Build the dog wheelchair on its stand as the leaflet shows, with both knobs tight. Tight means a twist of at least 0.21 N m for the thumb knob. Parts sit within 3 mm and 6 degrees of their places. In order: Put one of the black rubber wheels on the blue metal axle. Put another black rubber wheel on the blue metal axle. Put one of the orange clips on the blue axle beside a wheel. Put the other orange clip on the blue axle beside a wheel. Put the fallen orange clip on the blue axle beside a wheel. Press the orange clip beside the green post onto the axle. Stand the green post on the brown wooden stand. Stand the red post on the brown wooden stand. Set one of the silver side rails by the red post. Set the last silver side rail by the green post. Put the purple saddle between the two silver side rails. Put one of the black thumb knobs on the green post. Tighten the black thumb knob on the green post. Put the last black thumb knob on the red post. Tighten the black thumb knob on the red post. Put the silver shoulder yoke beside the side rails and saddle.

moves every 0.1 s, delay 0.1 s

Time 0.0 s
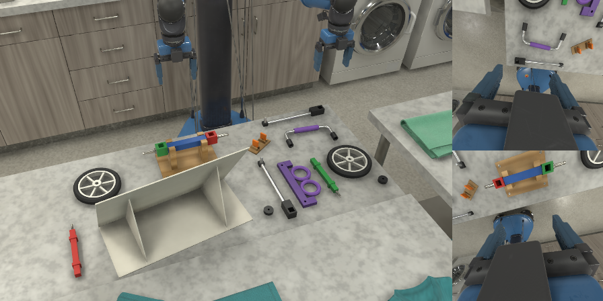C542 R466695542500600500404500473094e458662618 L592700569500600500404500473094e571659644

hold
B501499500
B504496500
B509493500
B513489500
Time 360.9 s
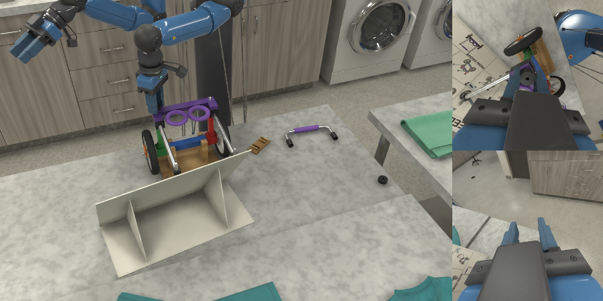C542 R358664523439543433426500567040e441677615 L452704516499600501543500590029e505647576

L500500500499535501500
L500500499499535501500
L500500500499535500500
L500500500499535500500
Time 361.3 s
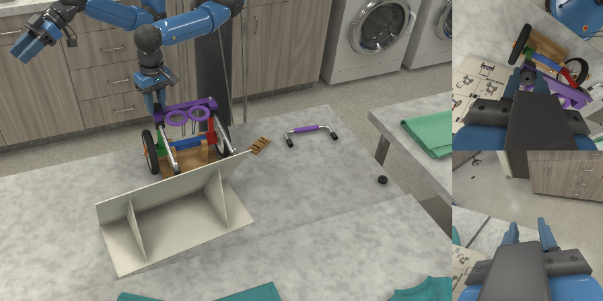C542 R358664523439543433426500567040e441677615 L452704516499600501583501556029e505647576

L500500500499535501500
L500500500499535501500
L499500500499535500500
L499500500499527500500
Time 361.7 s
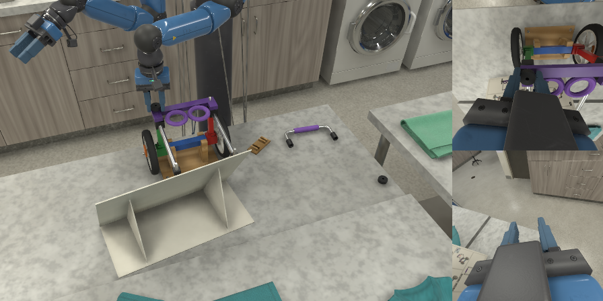C542 R358664523439543433426500567040e441677615 L452704516499600500600501505029e505647576

L500500500500513501500
hold
hold
L500500500500500500516
hold
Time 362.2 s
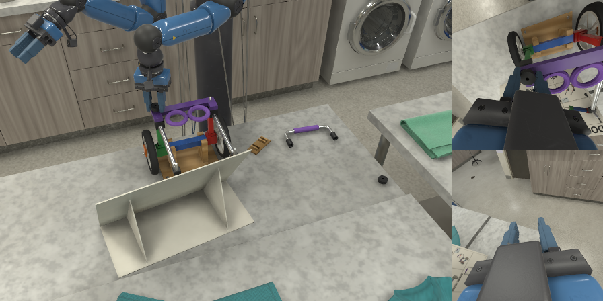C542 R358664523439543433426500567040e441677615 L452704516499600500599501487029e505647576

hold
hold
hold
hold
hold
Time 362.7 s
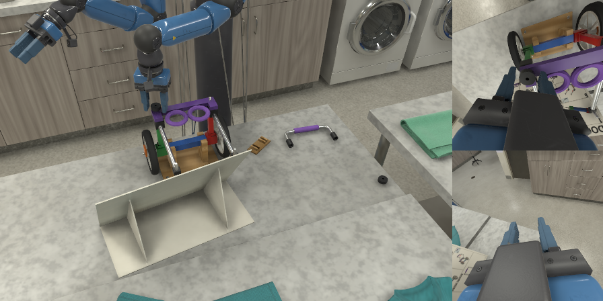C542 R358664523439543433426500567040e441677615 L452704516499600500599501487045e505647576

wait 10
L500499500500493500500
L500499500500481500500
L500500501500473500500
L500500501501470500500
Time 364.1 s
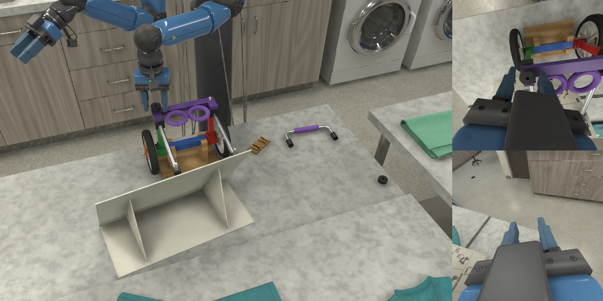C542 R358664523439543433426500567040e441677615 L452704516499600500600501506045e505647576

L500500500501470500500
L500500500500470500500
L500500500500470500500
L501499500501470500500
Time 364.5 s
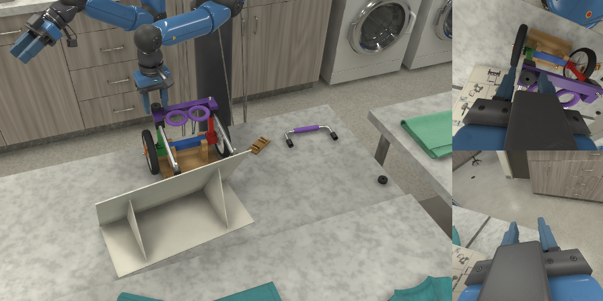C542 R358664523439543433426500567040e441677615 L452704516499600500586501550045e505647576

L501499500501470500500
L500500500500470500500
L500500501500470500500
L500500501501470500500
